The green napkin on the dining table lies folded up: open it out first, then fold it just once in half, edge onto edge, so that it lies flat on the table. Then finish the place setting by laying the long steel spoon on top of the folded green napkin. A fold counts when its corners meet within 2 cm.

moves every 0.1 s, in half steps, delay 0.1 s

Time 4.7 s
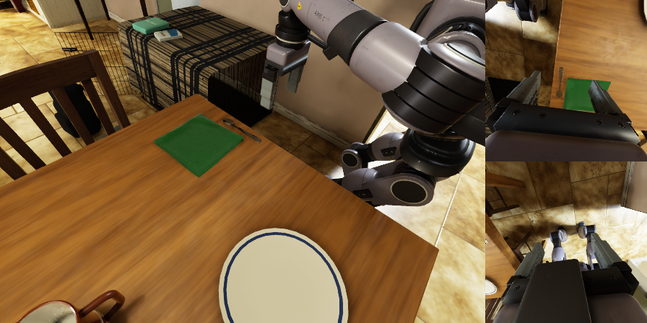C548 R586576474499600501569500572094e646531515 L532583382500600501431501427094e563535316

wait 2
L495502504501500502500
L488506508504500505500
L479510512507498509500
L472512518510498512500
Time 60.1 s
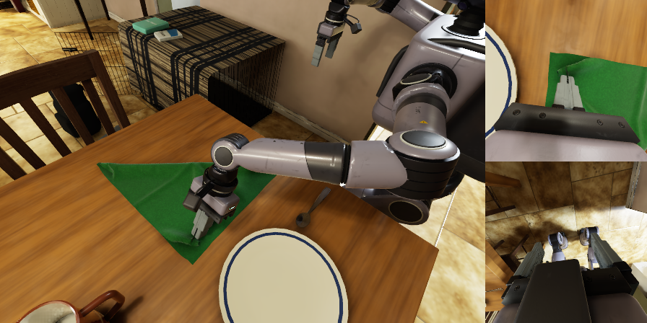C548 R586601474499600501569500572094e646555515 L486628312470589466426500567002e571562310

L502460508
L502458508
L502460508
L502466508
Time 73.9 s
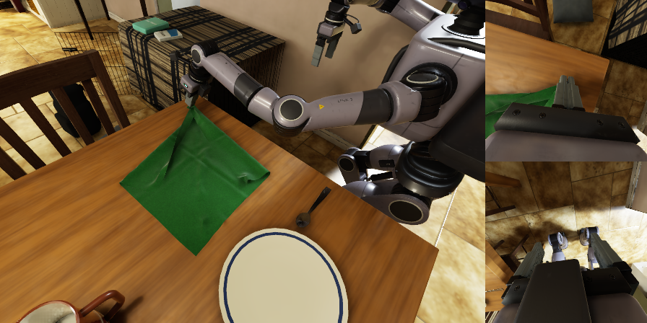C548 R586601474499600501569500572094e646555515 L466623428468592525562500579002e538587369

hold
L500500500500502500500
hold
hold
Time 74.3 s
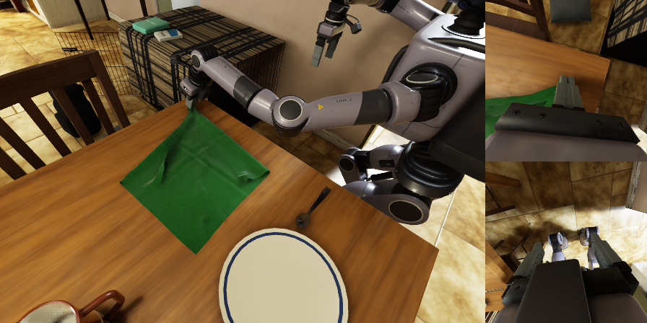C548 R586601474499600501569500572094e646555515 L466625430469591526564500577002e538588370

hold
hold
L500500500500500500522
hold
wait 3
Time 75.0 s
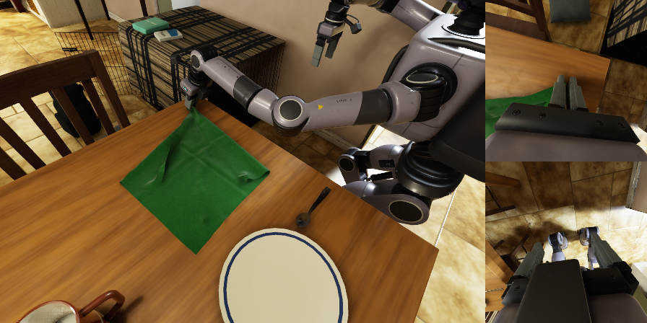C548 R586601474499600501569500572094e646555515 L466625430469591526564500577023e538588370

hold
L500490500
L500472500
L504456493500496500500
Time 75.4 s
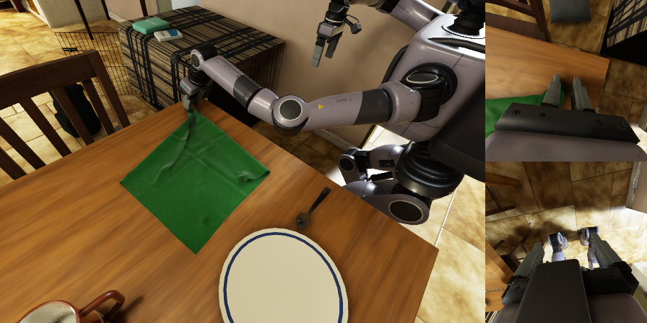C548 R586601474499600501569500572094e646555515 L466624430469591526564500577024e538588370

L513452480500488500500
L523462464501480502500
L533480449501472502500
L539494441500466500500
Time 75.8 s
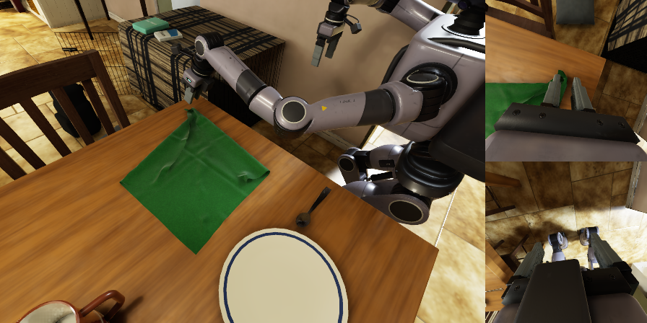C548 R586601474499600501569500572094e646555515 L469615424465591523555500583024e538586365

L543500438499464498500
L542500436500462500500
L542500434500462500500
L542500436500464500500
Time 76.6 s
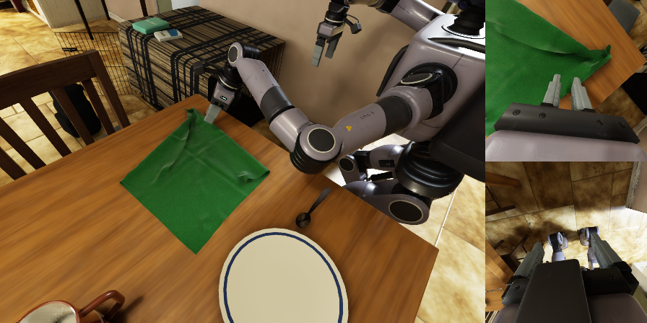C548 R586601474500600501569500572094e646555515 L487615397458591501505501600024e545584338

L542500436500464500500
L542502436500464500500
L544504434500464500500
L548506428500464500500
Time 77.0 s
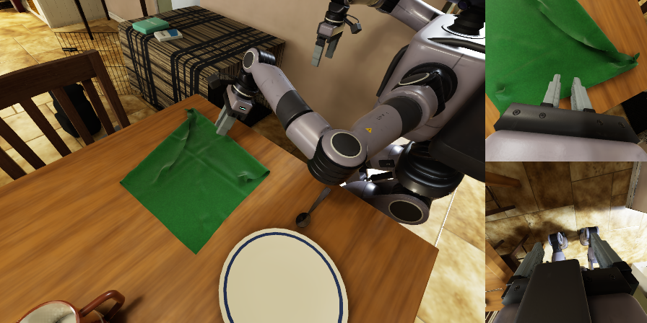C548 R586601474500600501569500572094e646555515 L496615384458590490478500598024e551577327

L554512420500464500500
L558518413498464501500
L558520413499464502500
L553518423499468502500
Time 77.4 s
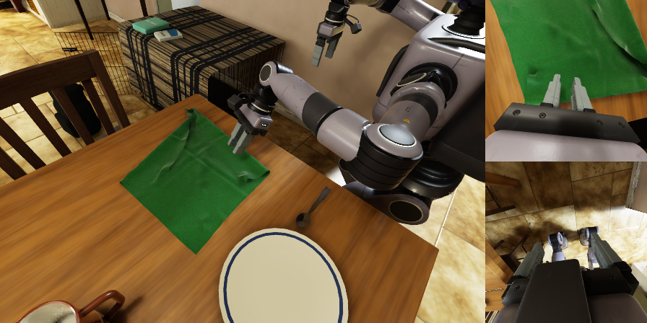C548 R586601474500600501569500572094e646555515 L507618366461590479454501589024e562564316

L543514438500476500500e546460479
L526508461500484500500
L512504482
hold
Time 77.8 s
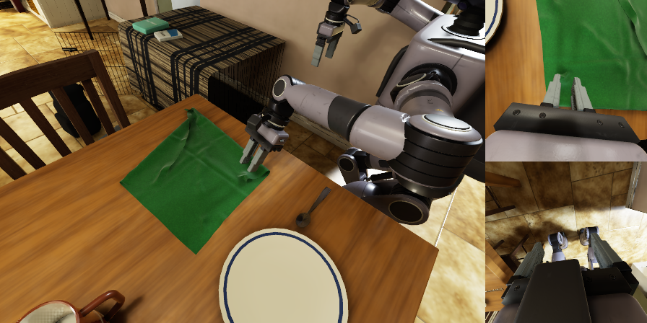C548 R586601474500600501569500572094e646555515 L515620355463589473440500580024e572554310

L500500500
hold
hold
L480500489503500497540
L461500478506500492540
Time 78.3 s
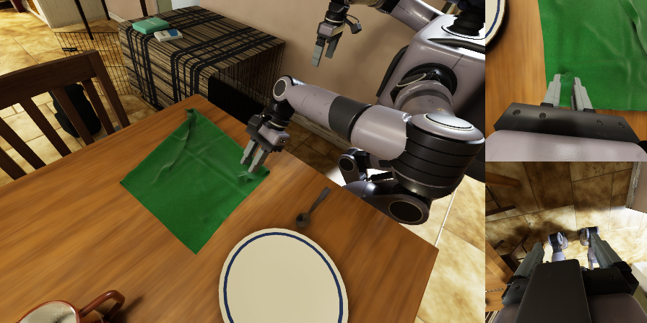C548 R586601474499600501569500572094e646555515 L515620355464589473440500580024e572554310

L442500464507500488540
L435500460511500487540
L429500456511500487540
L429500456511502487533
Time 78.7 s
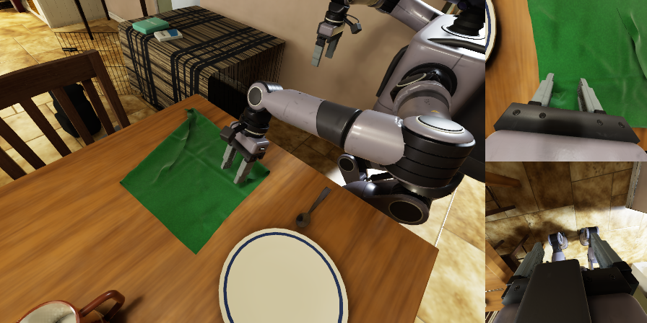C548 R586601474499600501569500572094e646555515 L502620348472594479440500580062e571556311

L432506459511502487500
L440512463509500489500
L448520469508500492500
L457522473506500492500
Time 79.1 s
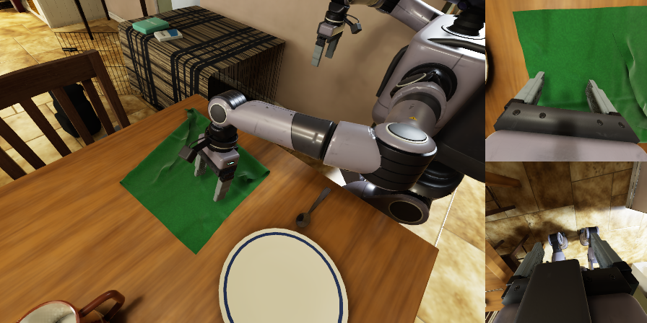C548 R586601474499600501569500572094e646555515 L489622339482597486440500580080e565562314

L467520478504500493500
L477516486503500495500
L488508493
L495502497
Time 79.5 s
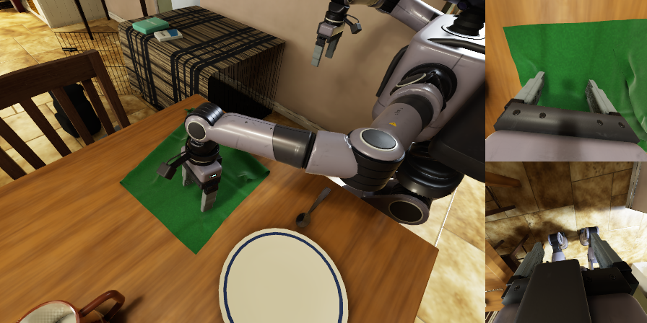C548 R586601474499600501569500572094e646555515 L483626336487599490441500580080e559568318

hold
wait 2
L500504500
L500510500
L500514500
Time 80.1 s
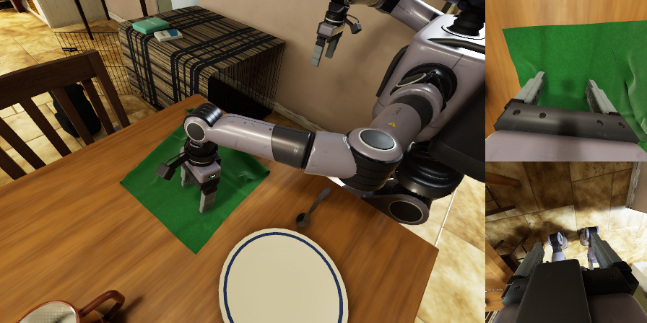C548 R586601474499600501569500572094e646555515 L482627335486598489441500580080e559569318

L500512500
L500512500
L500512500
L500512500
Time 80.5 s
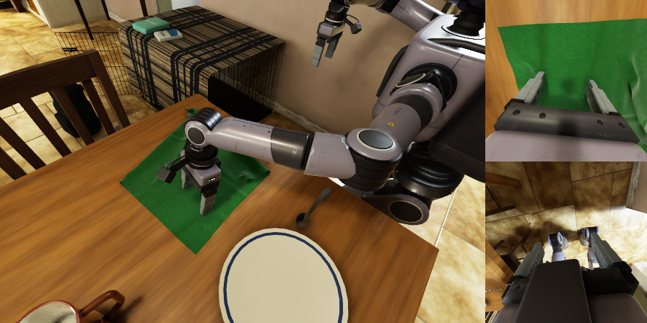C548 R586601474499600501569500572094e646555515 L482629335486598489440500580080e559569318

L500500500
hold
hold
hold
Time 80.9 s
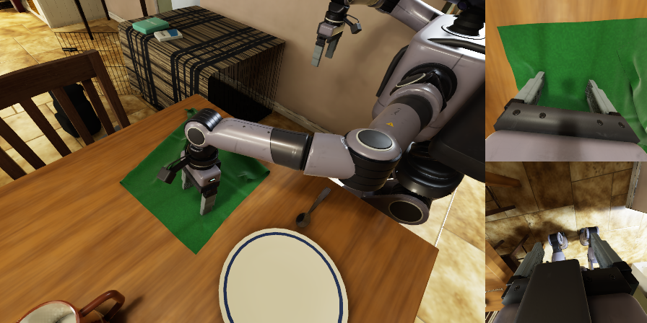C548 R586601474499600501569500572094e646555515 L482629335487598489440501580080e559569318

hold
hold
L500502500
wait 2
L499502496
L499504488
L497504476500502500500
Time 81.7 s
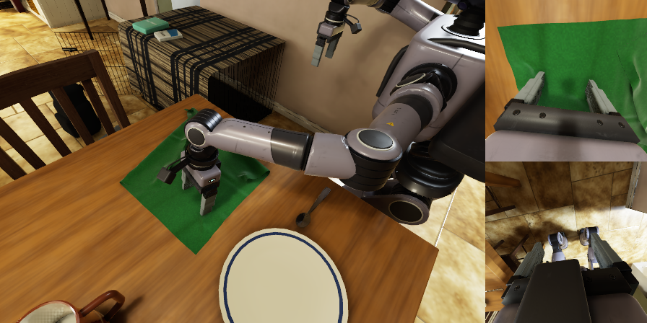C548 R586601474499600501569500572094e646555515 L482629335486598489441500580080e559569318

L497504468500504500500
L498504463501506502500
L497504461
L498504465500504500500
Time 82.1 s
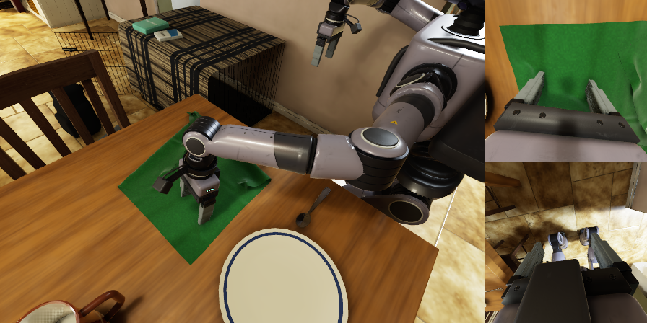C548 R586601474499600501569500572094e646555515 L482629328486598490443500582080e560568317

L499504473500504500500
L499504484
hold
L499504496
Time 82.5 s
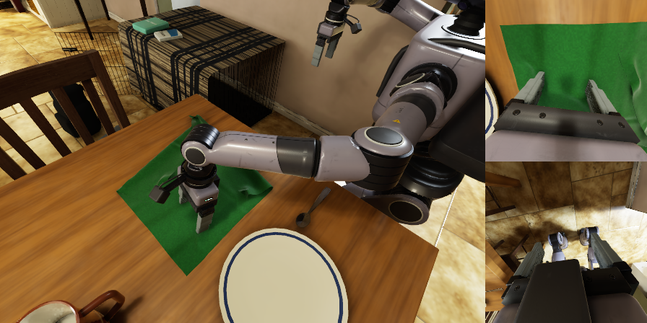C548 R586601474499600501569500572094e646555515 L482629324486598490444500583080e561566317

hold
hold
hold
L501484502
L503468503502502501490
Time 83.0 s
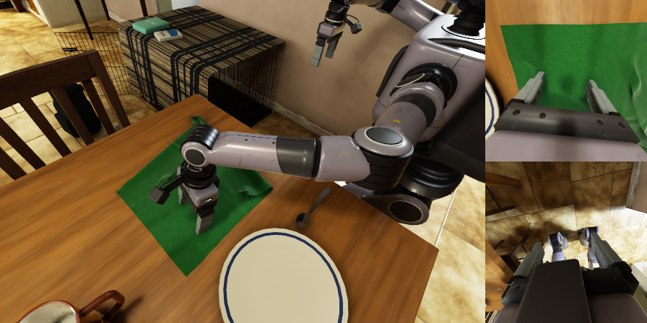C548 R586601474499600501569500572094e646555515 L482630324486598490444500583080e561566317

L508466506501512504460
L514476513502524506460
L518488518502532506460
L519494517502536506460
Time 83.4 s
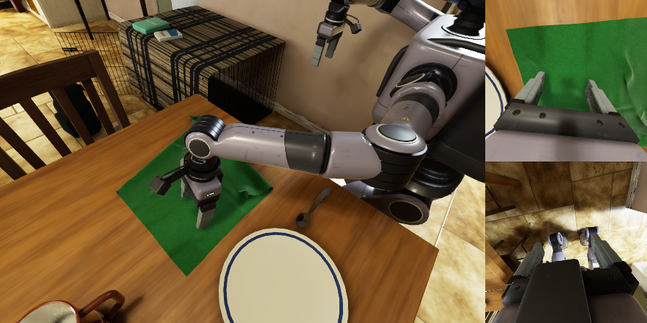C548 R586601474500600501569500572094e646555515 L483624325483598492452498588066e564563315

L521496517502536506485
L524498518502536508500
L524498518502536508500
L522498519502536508500
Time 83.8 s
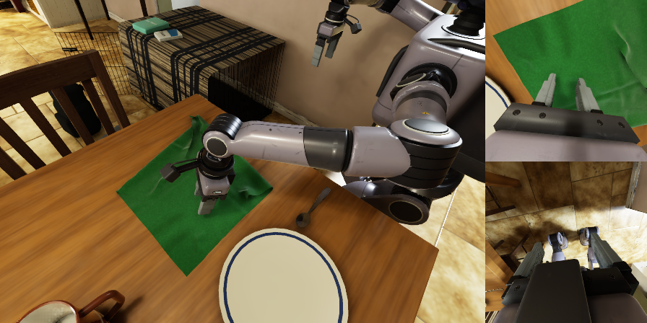C548 R586601474500600501569500572094e646555515 L488623329477597499476496597040e570557311

L522498519500536508500
L522498521500536506500
L522498521502536506500
L522498519502536506500
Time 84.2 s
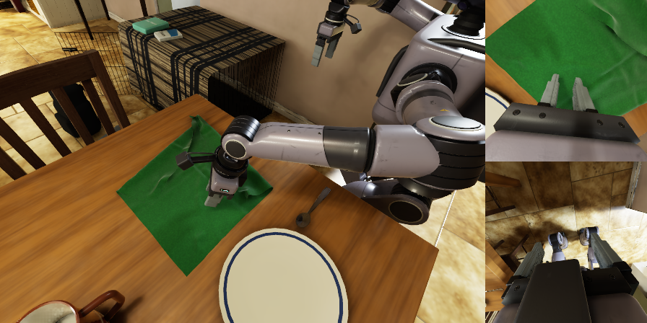C548 R586601474499600501569500572094e646555514 L493622333472596506503494600024e576553309

L522498519502536508500
L522498519502536508500
L522500519502536506500
L522498519502536506500
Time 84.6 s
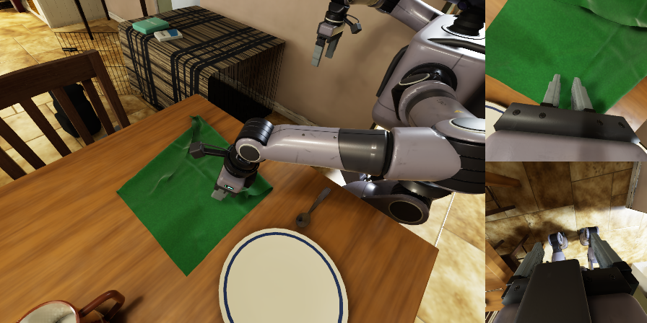C548 R586601474499600501569500572094e646555515 L497622337470594516529493595024e581552306

L522498519502536508500
L522498519502536508500
L522500521500536506500
L522500519500536506500
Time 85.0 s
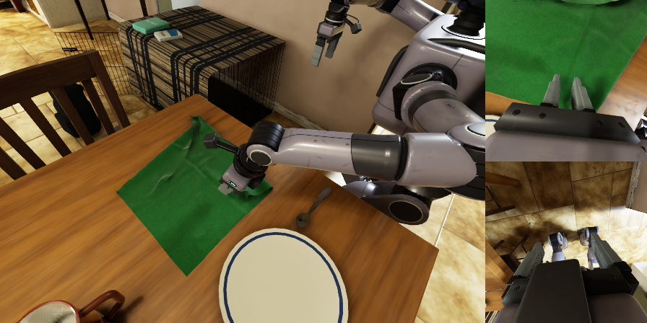C548 R586601474499600501569500572094e646555515 L502621341470592525554494584024e585553304

L522498519502536508500
L521498517502536508500
L519500517502536506500
L517504516502534506500e505518495
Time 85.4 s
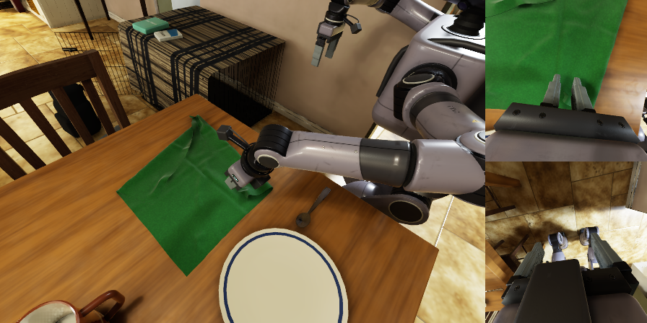C548 R586601474499600501569500572094e646555515 L507621345473590533574497567024e588555303

L514512513501524504500e505518495
L511518509501512502500
L506514507
L503506503500502500500
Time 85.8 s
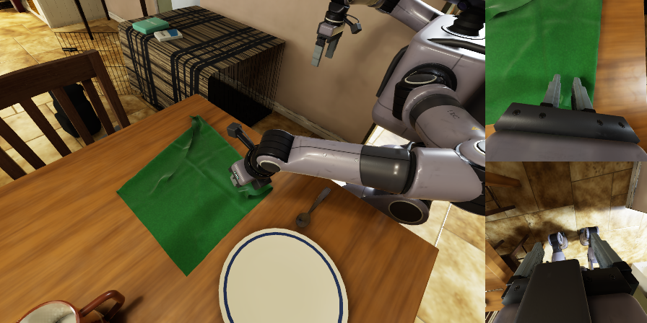C548 R586601474499600501569500572094e646555515 L510623348477589539585499553024e589558302

hold
hold
hold
L500502500
L502506501500502500500
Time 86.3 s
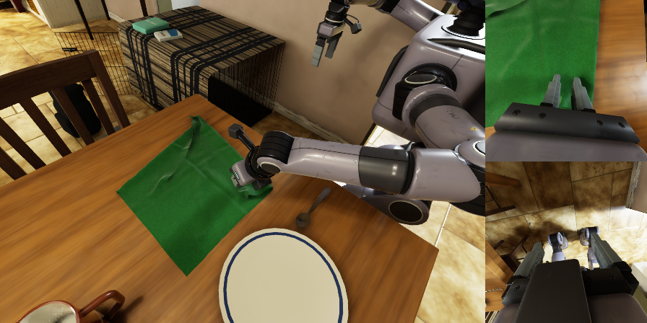C548 R586601474499600501569500572094e646555515 L510624348477589539586499552024e589558302

L505508503
L503506503501502502500
L503506503499502502500
L503508503
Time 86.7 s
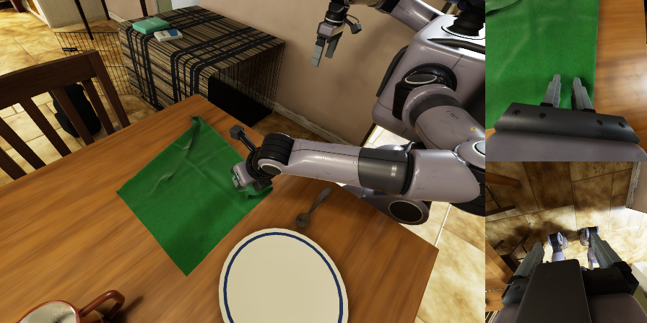C548 R586601474499600501569500572094e646555515 L511625349477589539586500551024e589558302

L502510501500502500500
L502512499
L500512500
L500510500
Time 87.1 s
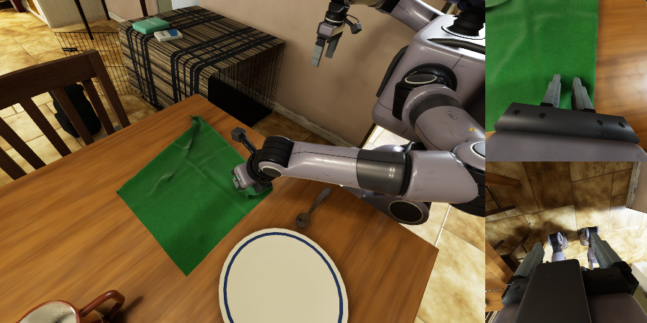C548 R586601474499600501569500572094e646555515 L511627349477589539587500549024e589558302

L500512500
L500500500
hold
hold
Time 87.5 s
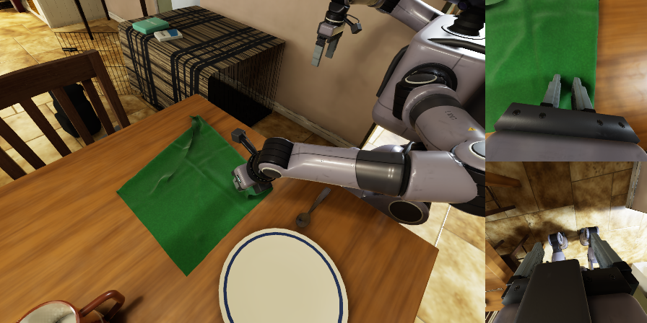C548 R586601474499600501569500572094e646555515 L511628349477589540587500550024e589558302

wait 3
L500502500
L500504500500500500490
L500504500500500500490
L500504500500500500490
hold
hold
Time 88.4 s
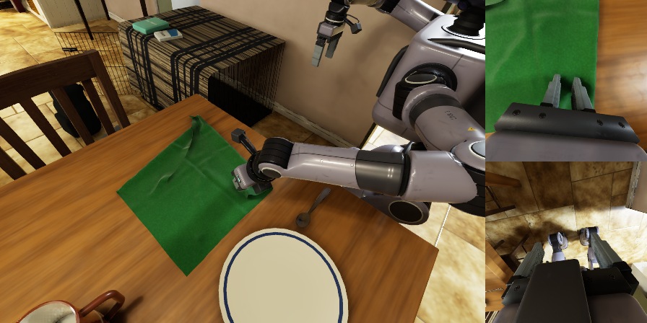C548 R586601474499600501569500572094e646555515 L511628349477589540587500550024e589558302

L499504498500500500493
L499504498500500500493
L499504498499500498495
hold
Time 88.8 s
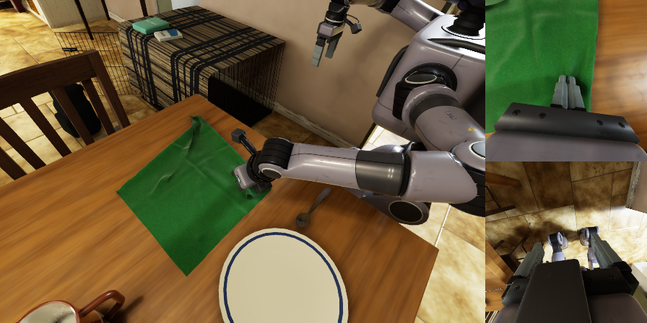C548 R586601474499600501569500572094e646555515 L511628349477589540587500550005e589559302

hold
hold
hold
L508484506498496499500
L516464514495494497500
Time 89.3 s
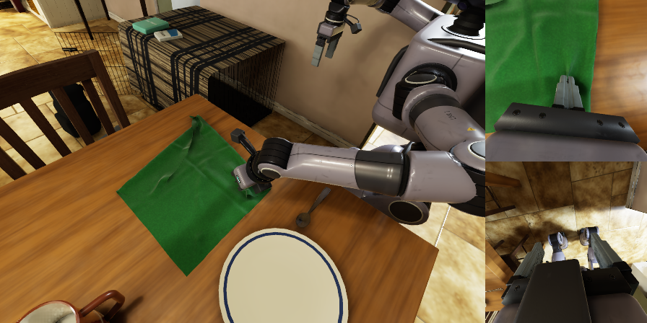C548 R586601474499600501569500572094e646555515 L511628349478589540587500550002e589559302

L522450519495494497500
L521452517495494497500
L513470511497496497500
hold
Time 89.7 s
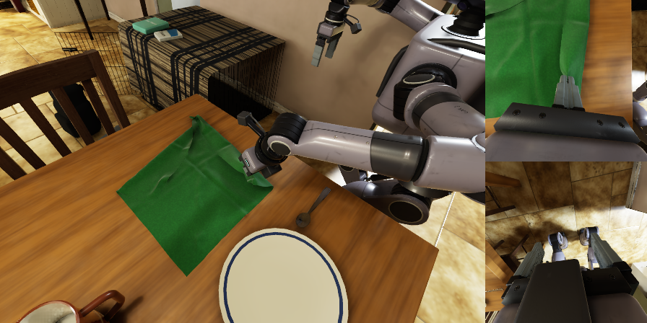C548 R586601474500600501569500572094e646555514 L516618353477591535584500554002e592554302

hold
hold
hold
L511492509498496499500
L522484519495492495500
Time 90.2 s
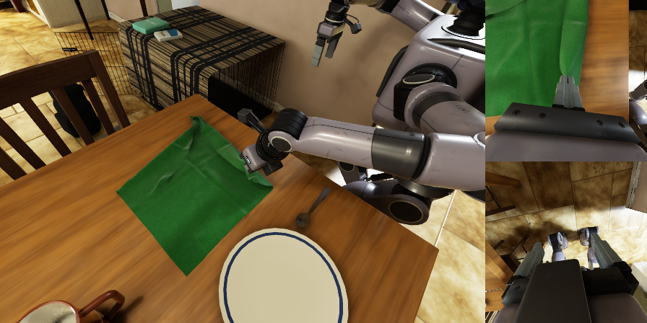C548 R586601474499600501569500572094e646555514 L516618353478591535584500554002e592553302

L535478529492490492500e507484502
L543482536489488491500
L547496541489486491500
L547512541489484491500
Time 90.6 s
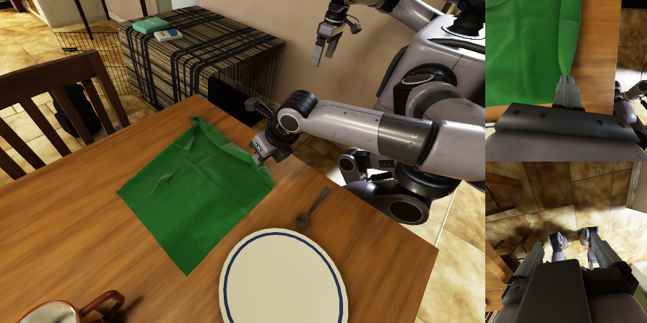C548 R586601474500600501569500572094e646555514 L522614358480594528580499560002e593550303

L541526534490486493500
L535534528492490492500
L527538522494492493500
L519538517496494495500
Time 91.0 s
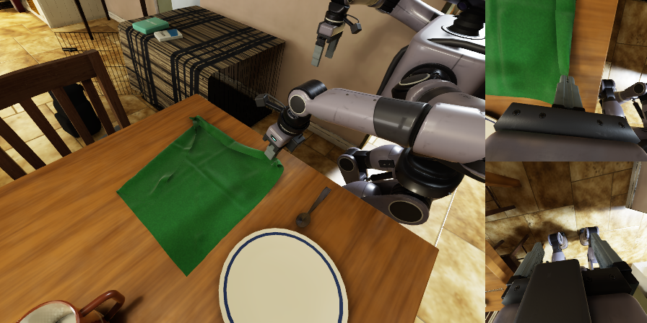C548 R586601474499600501569500572094e646555514 L531619365483597518574500567002e590546305

L514532513497496497500
L511524509498496499500
L505512505
L502504501
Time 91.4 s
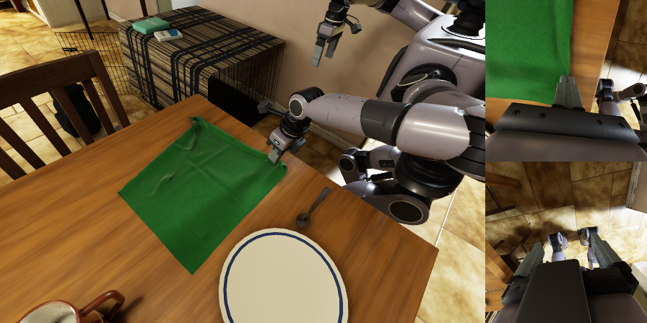C548 R586601474499600501569500572094e646555514 L535625368485598515571500570002e585546307

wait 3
L500500500500500500540
L500500500500500500540
L500500500500500500540
L500500500500500500540
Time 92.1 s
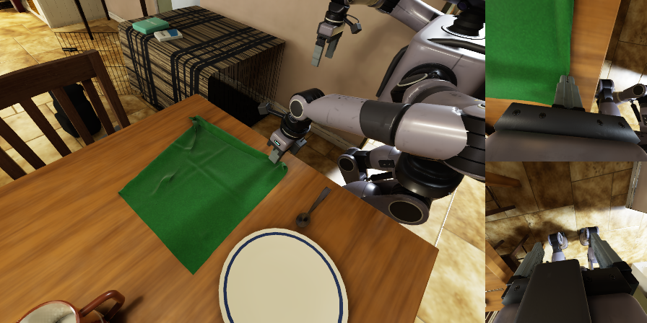C548 R586601474499600501569500572094e646555515 L535626368485598515571500570002e585546307

L500500500500500500540
L500500500500500500531
hold
hold
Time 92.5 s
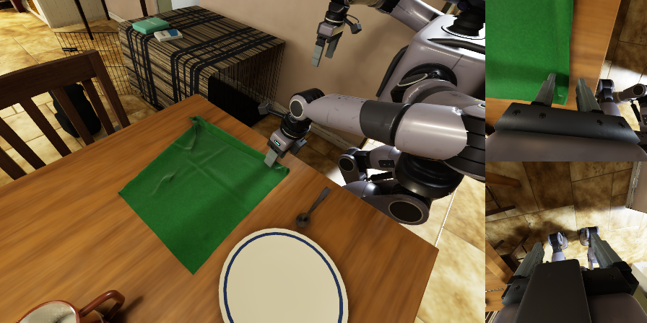C548 R586601474499600501569500572094e646555515 L535626368485598515571500570042e585546307

hold
hold
L499500498498500499500
L503502495495500495500
L509506493491500490500
